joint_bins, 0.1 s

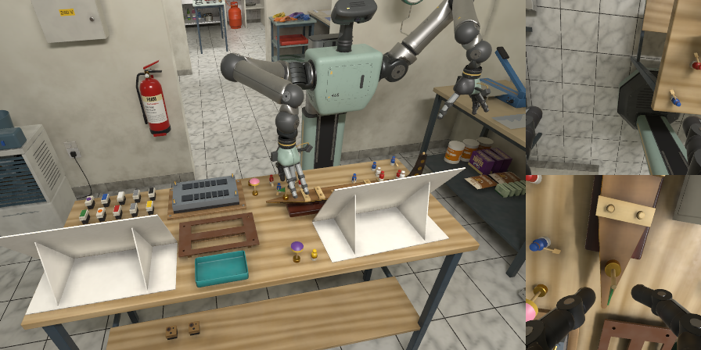R joints 129 55 -129 101 -80 19 117, 519 -381 139, 2 -1 -100, 97 25 2, 33, tips 0 -26 145, 23 100 132, 0 24 147, -23 101 131. L joints -6 142 17 121 -61 45 -125, 418 342 266, 0 0 -100, 0 -100 0, 126, tips 0 76 145, 23 -102 129, 0 -74 147, -23 -102 129. Torso joints 679. Base. Camera 1442 -633 850, -80 15 -58, 20 98 -3

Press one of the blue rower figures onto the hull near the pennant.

131 133 129 135 125 127 124 66 128 128 128 128 129 127 128 128 128 128 128 128 128 128 128 128 128 128 128 255 128 128 128 128 128 128 128 128 128 128 128 128 128 128 128 128
